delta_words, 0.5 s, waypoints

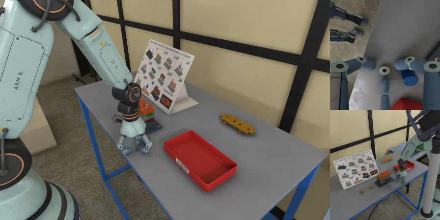R -133 566 616, 3 100 -2, 88 -2 48, 41, tips 0 -28 132, 26 15 133, -24 14 132. Base. Camera 568, -2 53 85, 100 4 0

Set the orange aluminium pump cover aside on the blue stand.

R up 33 open 1t500500500i499499499m500500500 B500500500
